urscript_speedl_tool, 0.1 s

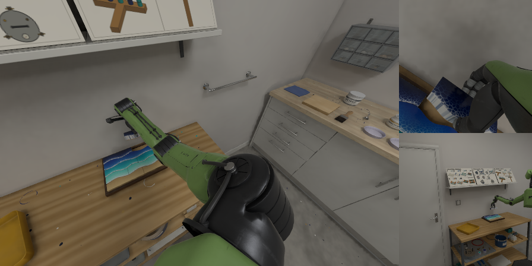R -370 544 539, 8 99 -11, -51 13 85, 43, tips 14 18 124, 23 76 125, 6 75 125, -10 43 56. Base. Head -57 46. Camera 1561, 0 72 70, 100 0 0

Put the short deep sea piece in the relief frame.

speedl(in_tool([-0.001, 0.011, 0.080, 0.00, 0.00, 0.00]), a=5)
rq_move(180)
set_thumb([0.000, 0.000, 0.000])
set_index([0.000, 0.000, 0.000])
set_middle([0.000, 0.000, 0.000])
set_ring([0.000, 0.000, 0.000])
set_base([0.000, 0.000, 0.00])
set_head([0.00, 0.00])
